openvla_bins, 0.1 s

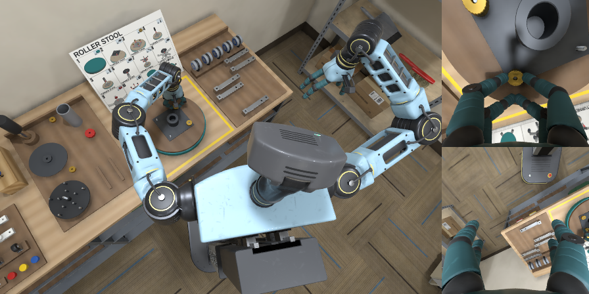R 339 -193 822, -9 35 93, -98 12 -14, 112, tips 19 -66 131, 19 66 131, -19 66 131, -19 -66 131. L -214 -205 1145, -9 35 93, -97 20 -16, 19, tips 19 17 130, 19 -17 131, -19 -5 126, -19 5 126. Base. Camera 1861, 9 -35 -93

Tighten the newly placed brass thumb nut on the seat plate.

128 128 128 128 128 128 255 128 128 128 128 128 128 128 128 128 128 128 128 128 128 128 128 128 128 9 128 131 130 128 122 132 128 125 130 128 131 130 128 128 128
